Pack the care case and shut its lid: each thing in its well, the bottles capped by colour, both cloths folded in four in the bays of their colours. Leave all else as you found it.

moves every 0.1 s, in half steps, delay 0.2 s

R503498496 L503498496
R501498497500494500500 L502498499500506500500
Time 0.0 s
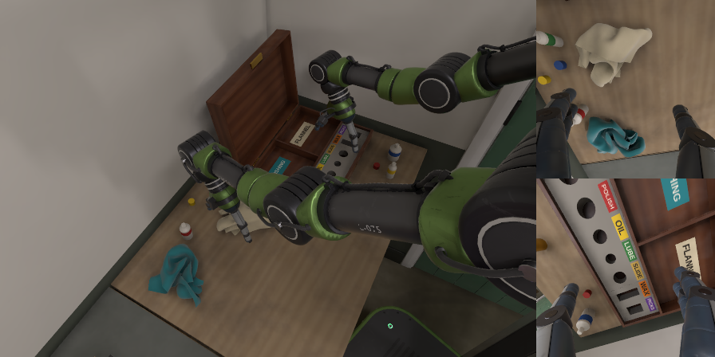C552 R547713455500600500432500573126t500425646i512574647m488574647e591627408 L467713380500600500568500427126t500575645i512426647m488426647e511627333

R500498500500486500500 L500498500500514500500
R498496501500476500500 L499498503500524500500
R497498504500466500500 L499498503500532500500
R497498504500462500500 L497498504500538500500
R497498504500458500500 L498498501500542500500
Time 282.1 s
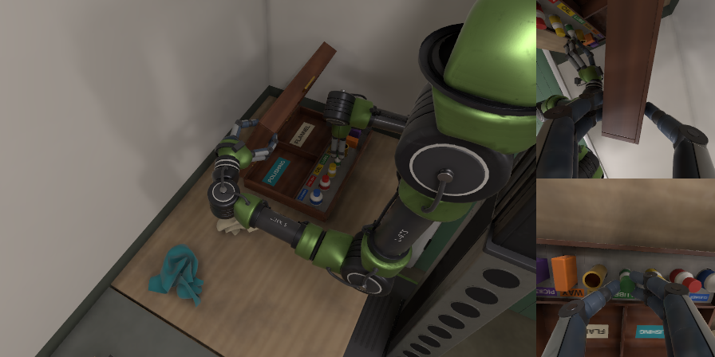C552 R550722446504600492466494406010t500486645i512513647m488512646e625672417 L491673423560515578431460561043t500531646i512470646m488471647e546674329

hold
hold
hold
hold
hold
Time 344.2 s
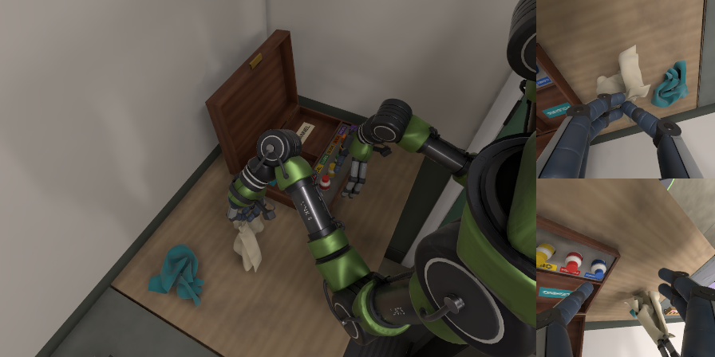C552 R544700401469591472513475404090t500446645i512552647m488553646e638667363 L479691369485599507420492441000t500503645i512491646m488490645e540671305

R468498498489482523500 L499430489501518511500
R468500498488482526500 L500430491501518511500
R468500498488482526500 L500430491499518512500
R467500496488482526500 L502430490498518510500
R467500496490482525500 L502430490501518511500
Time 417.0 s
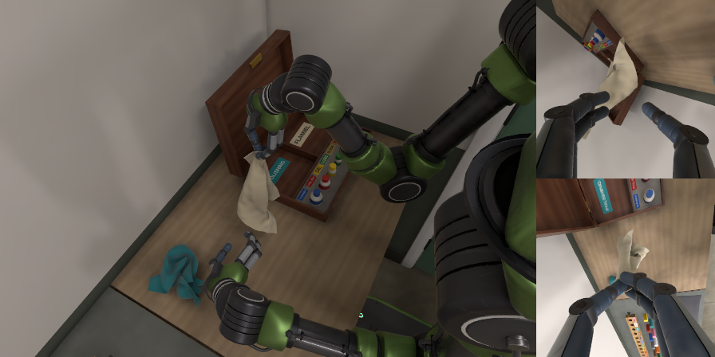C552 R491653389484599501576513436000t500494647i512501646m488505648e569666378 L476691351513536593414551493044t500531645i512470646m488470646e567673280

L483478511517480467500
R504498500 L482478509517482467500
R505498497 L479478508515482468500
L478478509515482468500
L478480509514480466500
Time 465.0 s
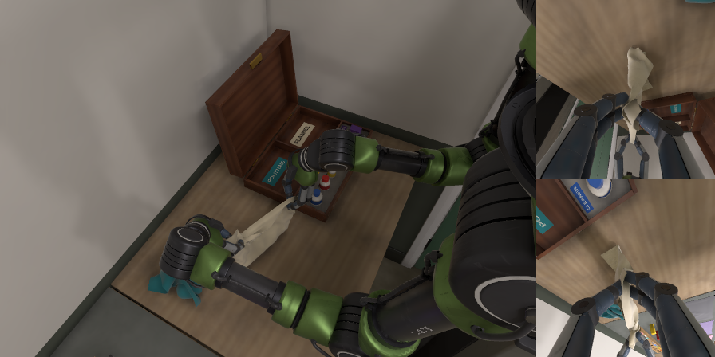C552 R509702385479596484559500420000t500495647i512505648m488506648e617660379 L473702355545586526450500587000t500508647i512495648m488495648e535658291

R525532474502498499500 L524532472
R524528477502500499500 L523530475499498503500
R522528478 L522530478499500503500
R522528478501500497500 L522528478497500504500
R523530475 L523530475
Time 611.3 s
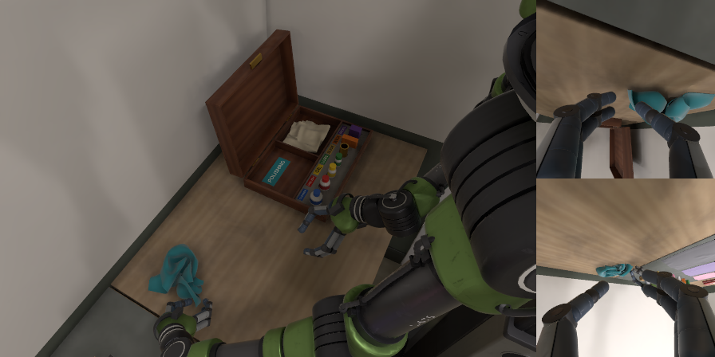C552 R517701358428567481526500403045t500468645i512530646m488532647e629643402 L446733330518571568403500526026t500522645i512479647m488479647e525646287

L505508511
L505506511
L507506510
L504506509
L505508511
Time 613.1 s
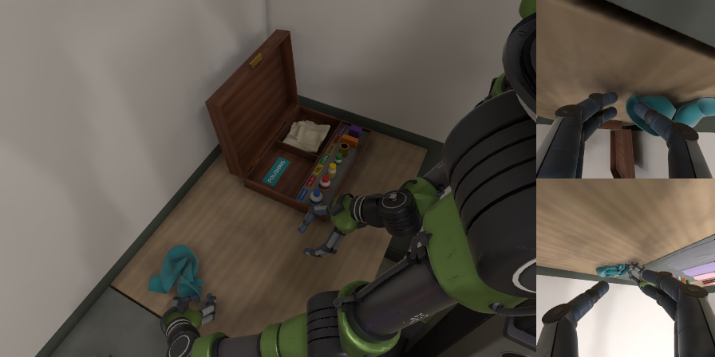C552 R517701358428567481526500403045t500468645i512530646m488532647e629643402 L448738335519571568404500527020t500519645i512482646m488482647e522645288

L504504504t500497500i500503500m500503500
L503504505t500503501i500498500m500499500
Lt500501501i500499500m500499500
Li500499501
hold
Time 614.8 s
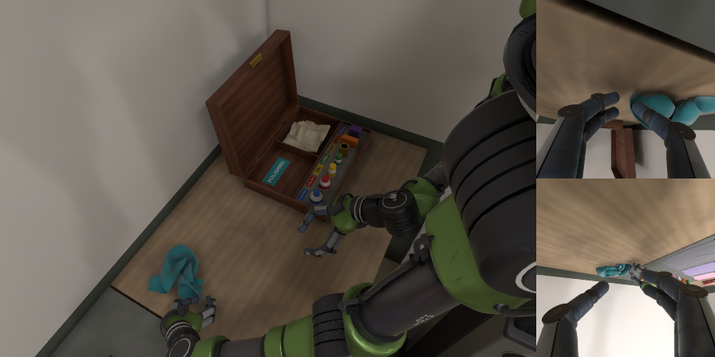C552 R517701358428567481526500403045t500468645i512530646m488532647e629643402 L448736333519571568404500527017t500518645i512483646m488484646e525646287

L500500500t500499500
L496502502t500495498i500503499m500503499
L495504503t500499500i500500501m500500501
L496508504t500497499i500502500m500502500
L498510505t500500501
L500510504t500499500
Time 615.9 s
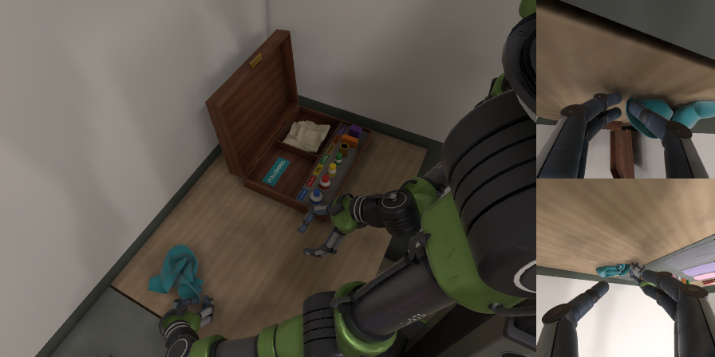C552 R517701358428567481526500403045t500468645i512530646m488532647e629643402 L447738334519571568404500527009t500513644i512487646m488487646e521645288

Li500499501
hold
Lt500496501i500503501m500505500
L501500502t500495500i500504500
L499498503t500495500i500505500m500506500
Lt500494500i500506500m500506500
L497498504t500495500i500505500m500506500
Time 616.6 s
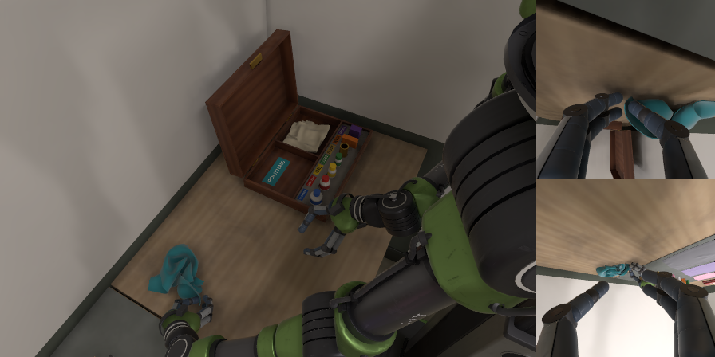C552 R517701358428567481526500403045t500468645i512530646m488532647e629643402 L447738334519571568404500527005t500511646i512488647m488490647e520645288

Lt500494500i500505500m500506500
Lt500494499i500506499m500506499
Li500506500
Li500503499
Lt500491496i500506497m500508496
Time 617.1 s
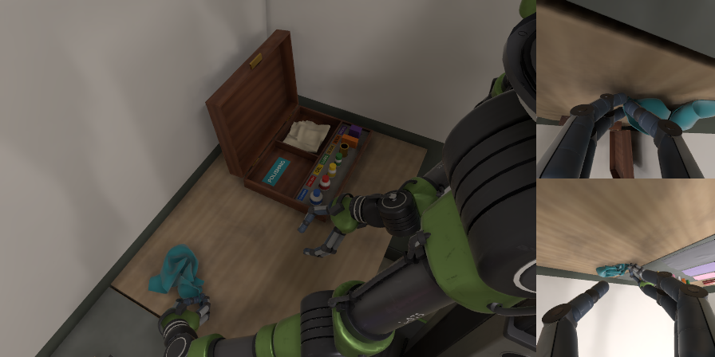C552 R517701358428567481526500403045t500468645i512530646m488532647e629643402 L447738334519571568404500527000t500506647i512494648m488495648e520644288

Lt500488495i500508496m500511496
hold
Lt500489495m500510496
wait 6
L502496499
L503494496
L502490495t500490496i500507497m500509496
L504486494t500493497i500505498m500507497
L504484494
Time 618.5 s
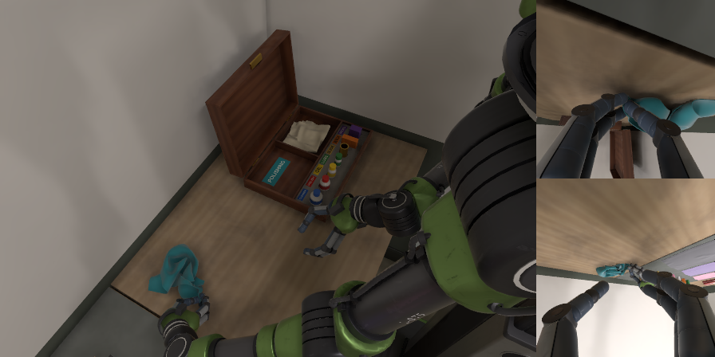C552 R517701358428567481526500403045t500468645i512530646m488532647e629643402 L447738334519571568404499527000t500505647i512494647m488496648e520645288

L503482492
L501480493
L501480493
L503482492
L503484492
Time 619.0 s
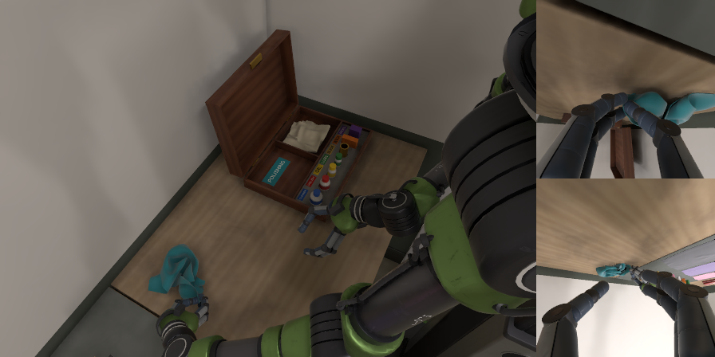C552 R517701358428567481526500403045t500468645i512530646m488532647e629643402 L447735333518571568404499527000t500506647i512494648m488496648e524646287

L502488495
hold
hold
hold
L503490501500504500500
L504482503498506501500
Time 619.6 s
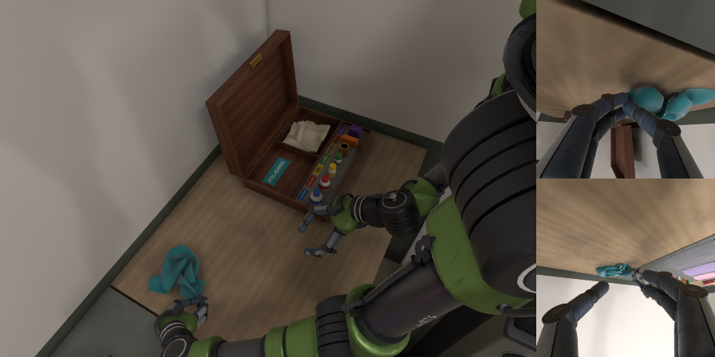C552 R517701358428567481526500403045t500468645i512530646m488532647e629643402 L447732331519571568404500527000t500506647i512494648m488496648e526646287

L504470503498510501500
L506466504498512501500
L506460504498512501500
L509462504496514502500
L509460504496514502500
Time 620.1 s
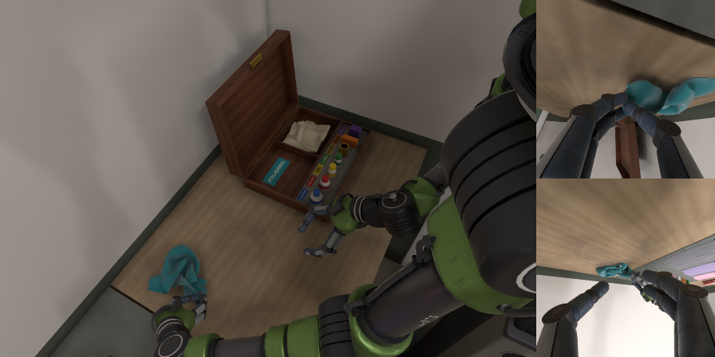C552 R517701358428567481526500403045t500468645i512530646m488532647e629643402 L447727332522572566405499532000t500506647i512494648m488496648e527646287

L509460504498514501500
L511460504498514501500
L512462505498516501500
L514462506498516501500
L515462508496516502500
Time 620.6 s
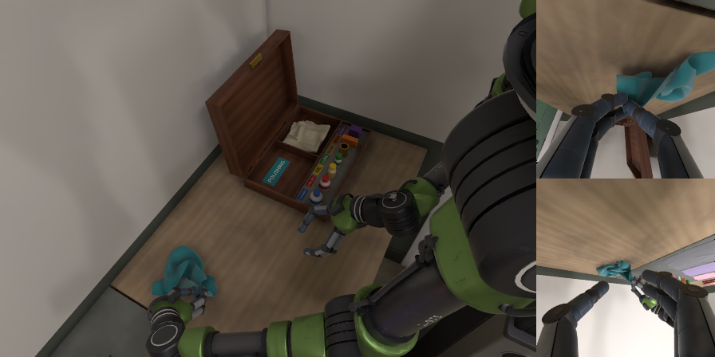C552 R517701358428567481526500403045t500468645i512530646m488532647e629643402 L449720333527573562409499541000t500506647i512494648m488496648e529647287

L517462507496516502500
L517462507498516501500
L517462507498516501500
L517462507498516501500
L517462507498516501500
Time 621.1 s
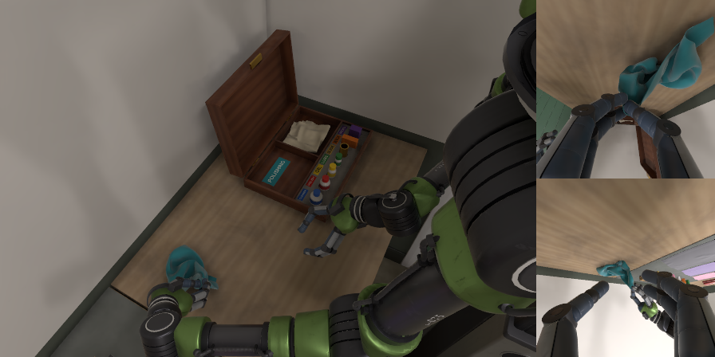C552 R517701358428567481526500403045t500468645i512530646m488532647e629643402 L452711334534575557415499553000t500506647i512494648m488496648e531647288

L518464509498516501500
L518464509498516501500
L518462509496518502500
L517462507497518504500
L517462507497516504500
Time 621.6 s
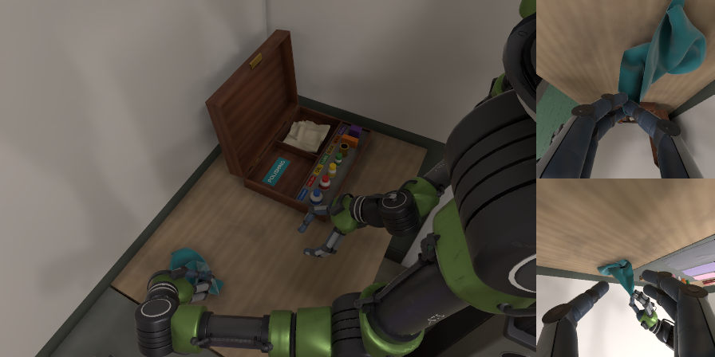C552 R517701358428567481526500403045t500468645i512530646m488532647e629643402 L455704336539576551421499561000t500506647i512494648m488496648e532647288

L517464507498516501500
L517464507498516501500
L515466508498516501500
L514468506498514501500
L512476505498510501500
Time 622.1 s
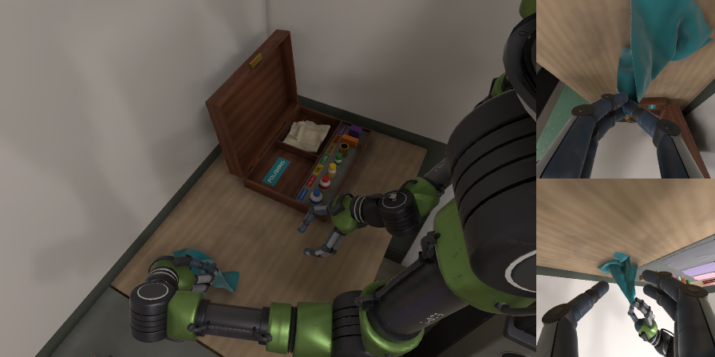C552 R517701358428567481526500403045t500468645i512530646m488532647e629643402 L459696337544578544429499571000t500506647i512494648m488496648e532647289

L508482503498508501500
L505490502500504500500
hold
hold
L502498499
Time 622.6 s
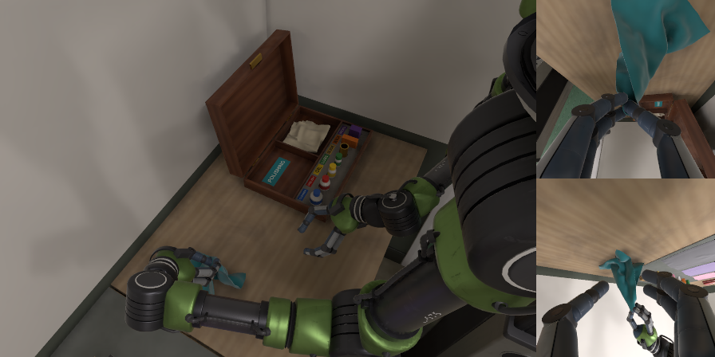C552 R517701358428567481526500403045t500468645i512530646m488532647e629643402 L461692338546579540435500576000t500506647i512494648m488496648e532647289

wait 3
L507490501499502503500
L510482502498504505500
L513470504496508506500
L517464507495510507500
L518460509496510509500
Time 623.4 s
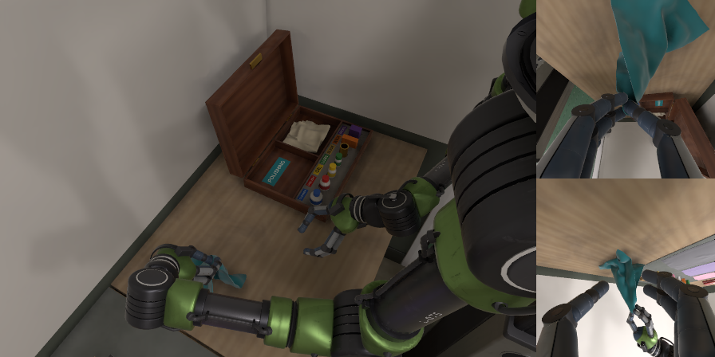C552 R517701358428567481526500403045t500468645i512530646m488532647e629643402 L462690338546580539436499577000t500506647i512494648m488496648e532647289

L518460509496510509500
L517460507496510509500
L517460507494512510500
L517460507494512510500
L517460507494512510500
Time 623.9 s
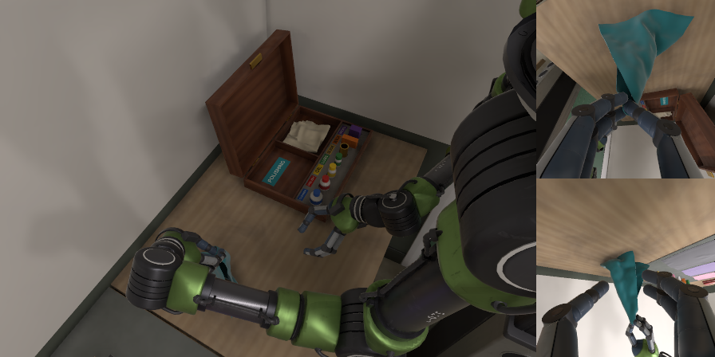C552 R517701358428567481526500403045t500468645i512530646m488532647e629643402 L465681340543584532442498582000t500506647i512494648m488496648e534648290

L517458507495510507500
L517458507495510507500
L517458507496510509500
L517460507496512509500
L517460507496512509500
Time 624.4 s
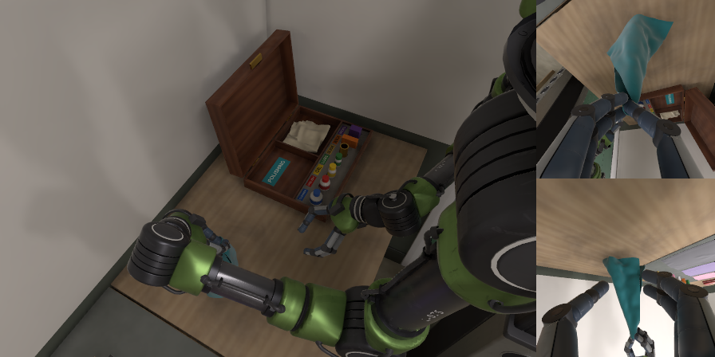C552 R517701358428567481526500403045t500468645i512530646m488532647e629643402 L468673342539588525449498586000t500506647i512494648m488496648e535648290

L517460507496510509500
L517460507494510510500
L517460507494510510500
L518460509495512507500
L517460507495510507500
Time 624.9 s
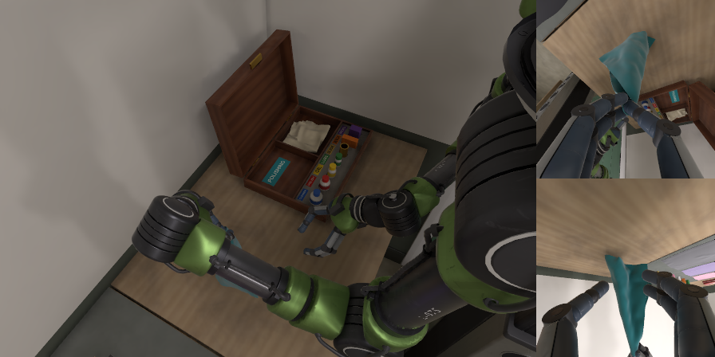C552 R517701358428567481526500403045t500468645i512530646m488532647e629643402 L471665343535592519456498590000t500506647i512494648m488496649e535648291

L517464507495510507500
L516466505495508507500
L513474504496508506500
L510480502
hold
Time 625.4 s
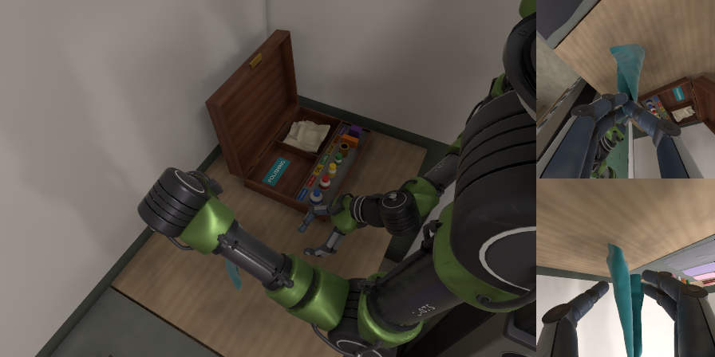C552 R517701358428567481526500403045t500468645i512530646m488532647e629643402 L475657345530595512463500593000t500506647i512494648m488496649e533647293

hold
L502498499
L502498499
hold
hold
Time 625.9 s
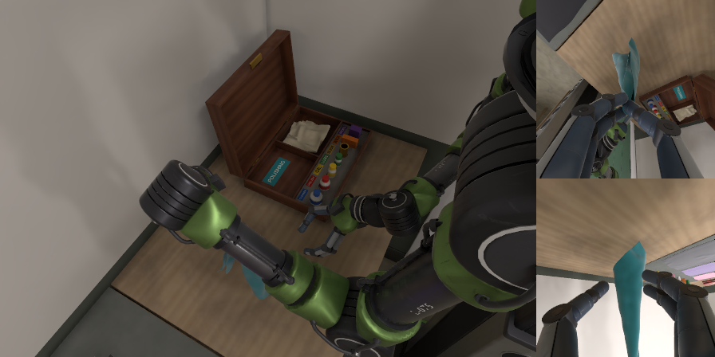C552 R517701358428567481526500403045t500468645i512530646m488532647e629643402 L475655345529595511465500594000t500506647i512494648m488496649e532647293

hold
hold
hold
hold
hold
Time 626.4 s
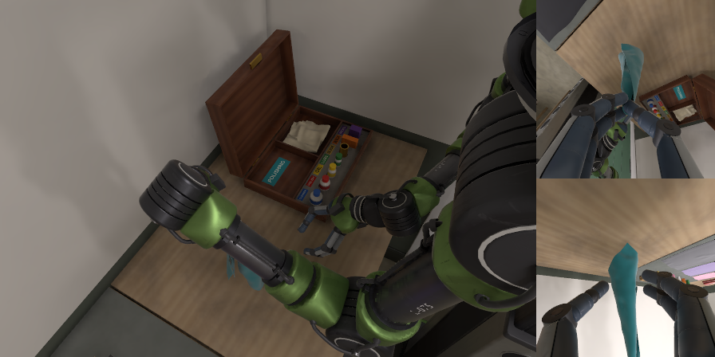C552 R517701358428567481526500403045t500468645i512530646m488532647e629643402 L475655345529595511465500594000t500506647i512494648m488496649e532647293

hold
hold
hold
hold
hold
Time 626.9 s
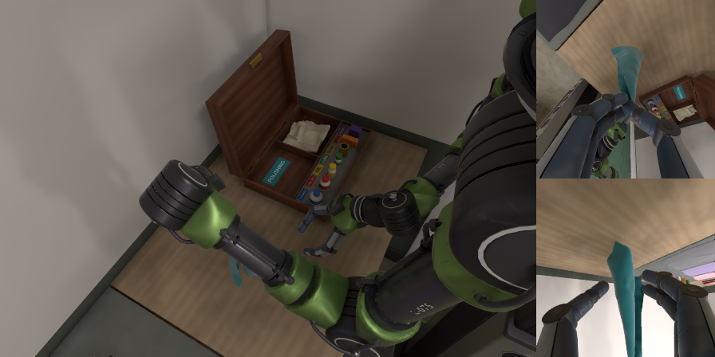C552 R517701358428567481526500403045t500468645i512530646m488532647e629643402 L475655345529595511465500594000t500506647i512494648m488496649e532647293

hold
hold
hold
hold
hold
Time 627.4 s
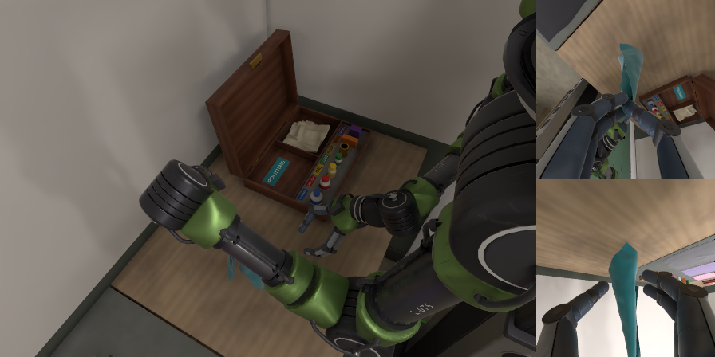C552 R517701358428567481526500403045t500468645i512530646m488532647e629643402 L475655345529595511465500594000t500506647i512494648m488496649e532647293

hold
hold
hold
hold
hold
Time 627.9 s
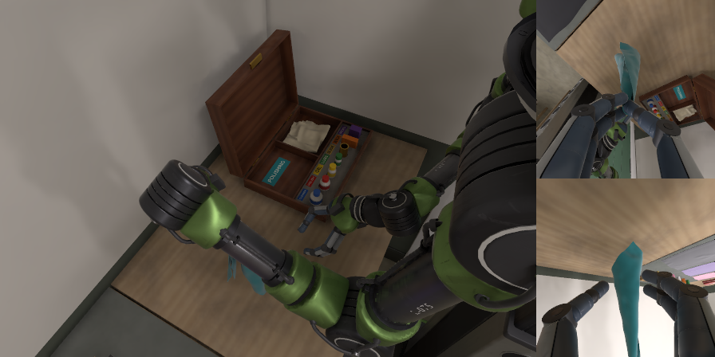C552 R517701358428567481526500403045t500468645i512530646m488532647e629643402 L475655345529595511465500594000t500506647i512494648m488496649e532647293

hold
hold
hold
hold
hold
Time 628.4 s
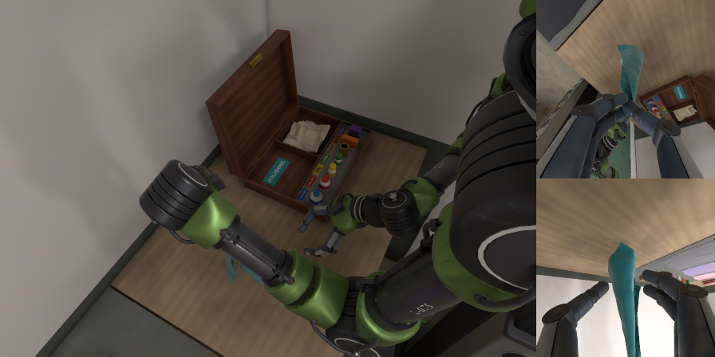C552 R517701358428567481526500403045t500468645i512530646m488532647e629643402 L475655345529595511465500594000t500506647i512494648m488496649e532647293

hold
hold
hold
hold
hold
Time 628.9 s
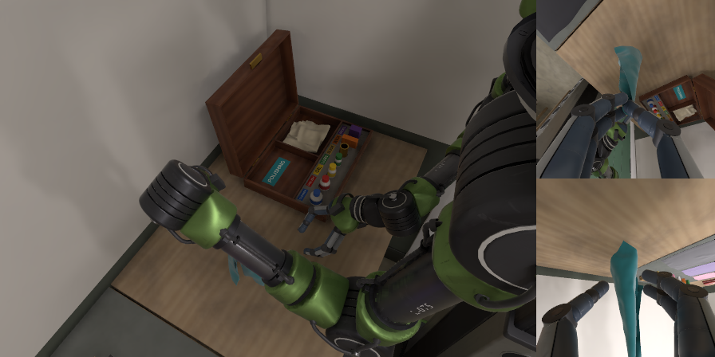C552 R517701358428567481526500403045t500468645i512530646m488532647e629643402 L475655345529595511465500594000t500506647i512494648m488496649e532647293

hold
hold
hold
hold
hold
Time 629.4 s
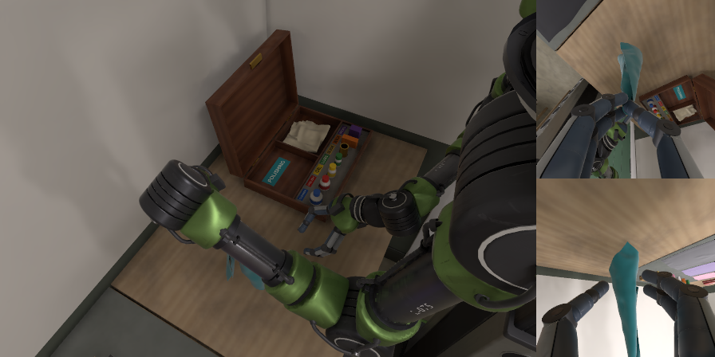C552 R517701358428567481526500403045t500468645i512530646m488532647e629643402 L475655345529595511465500594000t500506647i512494648m488496649e532647293

hold
hold
hold
hold
hold
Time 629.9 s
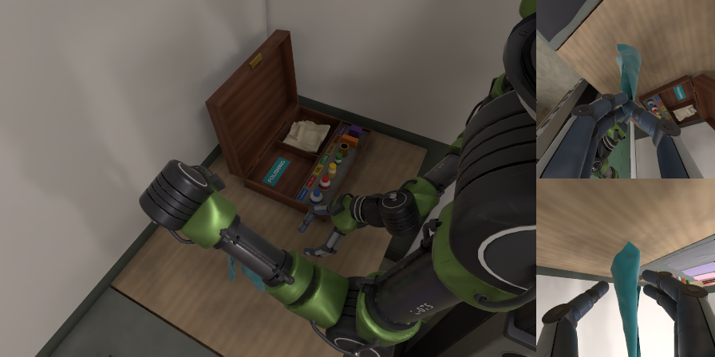C552 R517701358428567481526500403045t500468645i512530646m488532647e629643402 L475655345529595511465500594000t500506647i512494648m488496649e532647293

hold
hold
hold
hold
hold
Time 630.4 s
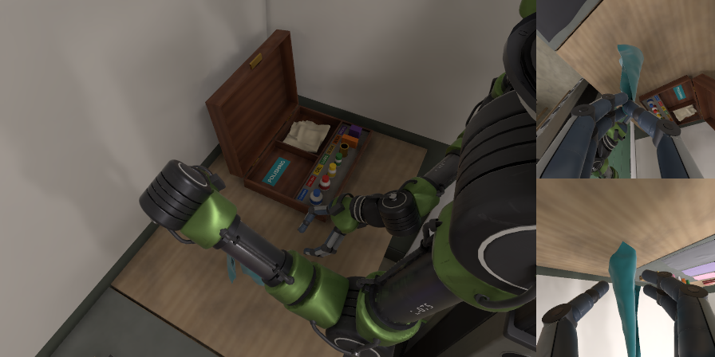C552 R517701358428567481526500403045t500468645i512530646m488532647e629643402 L475655345529595511465500594000t500506647i512494648m488496649e532647293

hold
hold
hold
hold
hold
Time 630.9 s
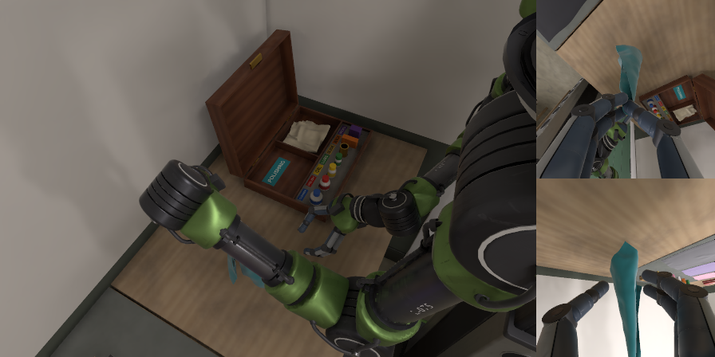C552 R517701358428567481526500403045t500468645i512530646m488532647e629643402 L475655345529595511465500594000t500506647i512494648m488496649e532647293

hold
hold
hold
hold
hold
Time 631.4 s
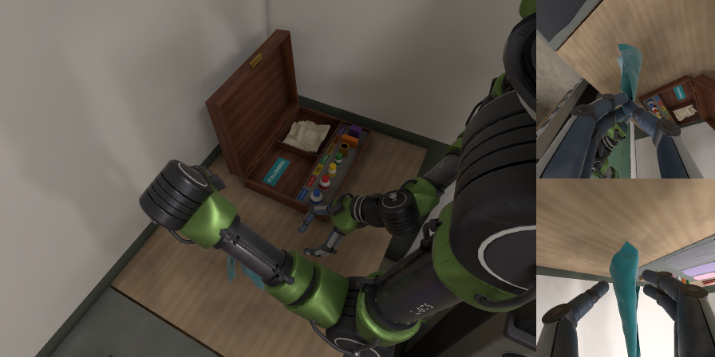C552 R517701358428567481526500403045t500468645i512530646m488532647e629643402 L475655345529595511465500594000t500506647i512494648m488496649e532647293

hold
hold
hold
hold
hold
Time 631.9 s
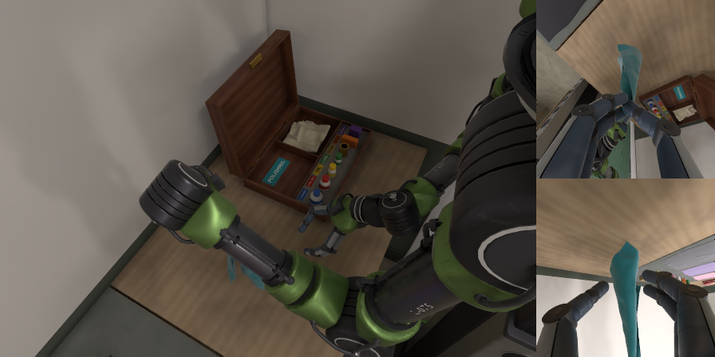C552 R517701358428567481526500403045t500468645i512530646m488532647e629643402 L475655345529595511465500594000t500506647i512494648m488496649e532647293

hold
hold
hold
hold
hold
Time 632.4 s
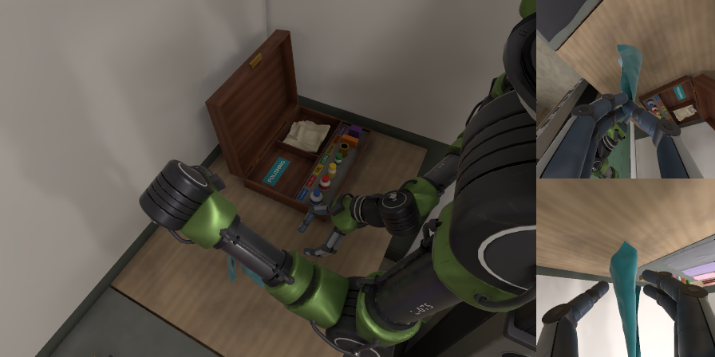C552 R517701358428567481526500403045t500468645i512530646m488532647e629643402 L475655345529595511465500594000t500506647i512494648m488496649e532647293

hold
L502498499499504503500
L502498499499506503500
L503498501500510504500
L504498500500514504500
L505500502499518507500
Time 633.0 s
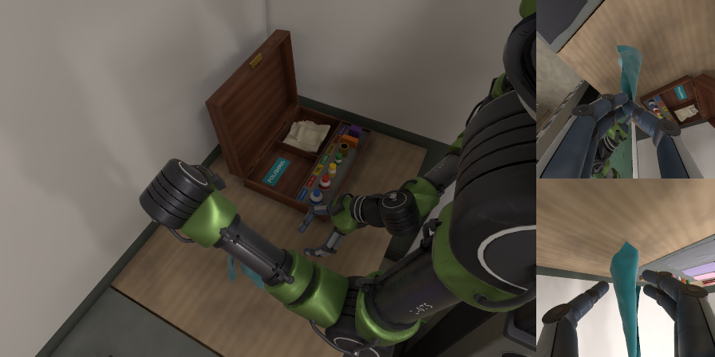C552 R517701358428567481526500403045t500468645i512530646m488532647e629643402 L475655345528595510467500594000t500506647i512494648m488496649e532647294

L505500502500522509500
L505500502501528511500
L505498502502530513500
L505498502503532514500
L507498501504532516500
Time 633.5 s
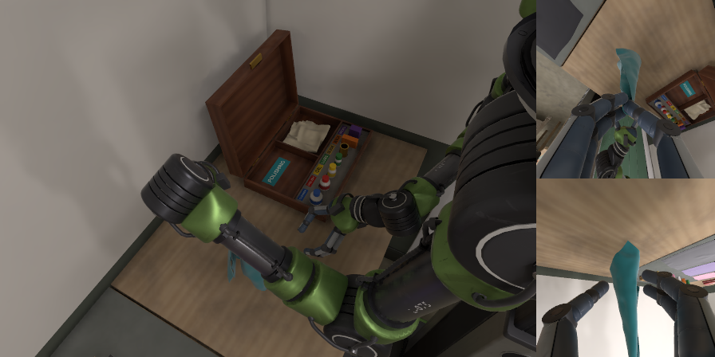C552 R517701358428567481526500403045t500468645i512530646m488532647e629643402 L476655345524597506483498598000t500506647i512494648m488496649e532647294

L507498501504532516500
L507498501504532518500
L507498501507532519500
L509500500509534522500
L509500500510532524500
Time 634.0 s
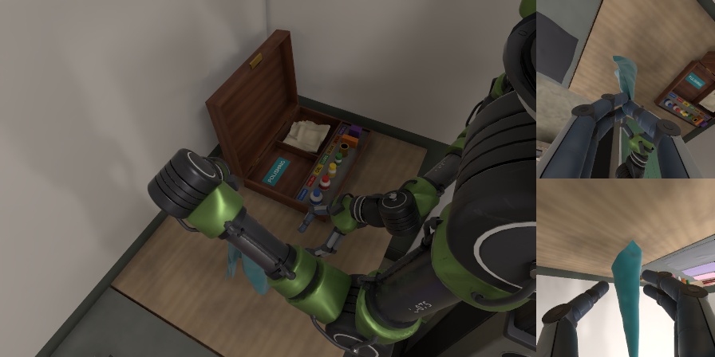C552 R517701358428567481526500403045t500468645i512530646m488532647e629643402 L476655346514599504505495600000t500506647i512494647m488496649e533647294

L509500500511532526500
L507498501511532526500
L507498501511532526500
L507500501512532528500
L508500498513530530500
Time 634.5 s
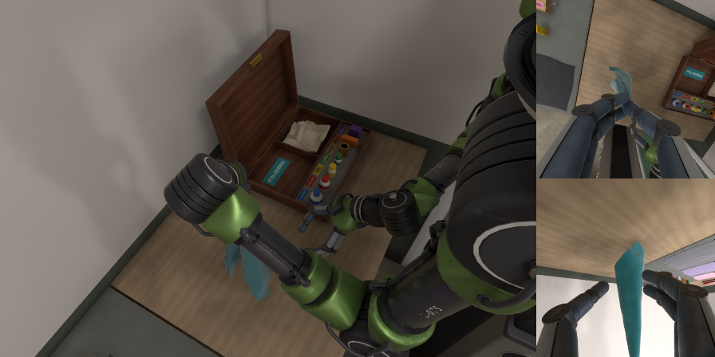C552 R517701358428567481526500403045t500468645i512530646m488532647e629643402 L477655346496599511533491594000t500506647i512495647m488495649e538648292

L508500498513530530500
L510500497513530531500
L508500498513530531500
L508500498512530532500
L508500498511530530500
